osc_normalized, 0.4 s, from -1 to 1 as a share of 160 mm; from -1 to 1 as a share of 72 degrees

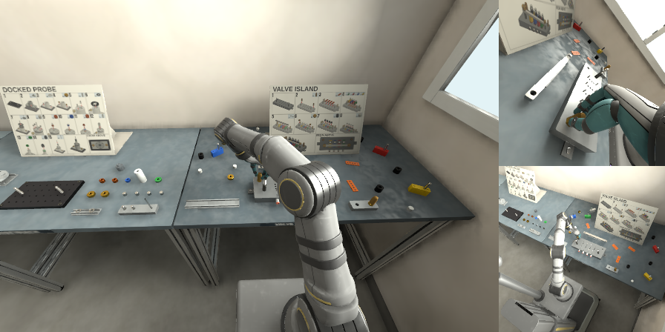R 483 104 59, 0 1 -100, -18 -98 -1, 9, tips 16 29 105, 18 50 106, 3 50 106. Base. Camera 22 157 552, 72 -2 -70, -3 -100 0

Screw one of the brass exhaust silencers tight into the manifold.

[-0.001, -0.002, 0.000, 0.000, 0.000, -0.011, 0.92, -0.002, -0.064, 0.018, 0.000, 0.044, 0.014, -0.005, 0.022, 0.004, 0.000, 0.000, 0.000]
